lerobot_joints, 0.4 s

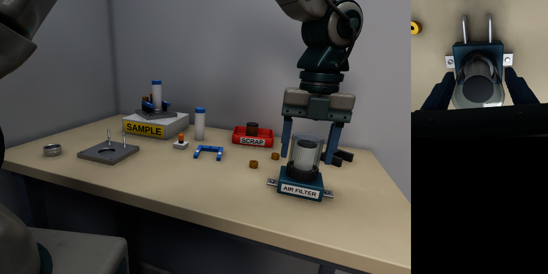R joints 30 31 -31 102 20 53 123, 365 -403 937, 0 1 -100, -21 -98 -1, 67. Torso joints 488. Camera -85 -248 1109, 94 8 -32, 10 -99 4
{"j1.pos": 29.8, "j2.pos": 31.4, "j3.pos": -30.8, "j4.pos": 101.5, "j5.pos": 19.8, "j6.pos": 52.7, "j7.pos": 122.8, "grip.pos": 61, "t1.pos": 487.7}

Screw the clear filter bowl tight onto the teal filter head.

{"j1.pos": 38.0, "j2.pos": 29.3, "j3.pos": -19.6, "j4.pos": 101.7, "j5.pos": 12.7, "j6.pos": 51.2, "j7.pos": 79.2, "grip.pos": 61, "t1.pos": 487.7}
